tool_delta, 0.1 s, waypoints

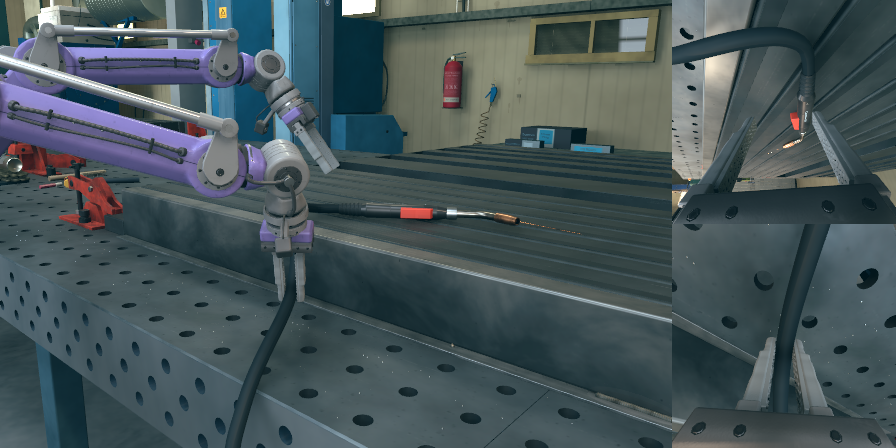R -73 340 944, 2 94 34, -100 0 7, 20. L -12 160 1245, 57 81 -10, 19 0 98, 71. Camera 420, 0 23 97, 100 -1 0

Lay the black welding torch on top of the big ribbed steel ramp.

R497501501499499499481 L500501500501499499500
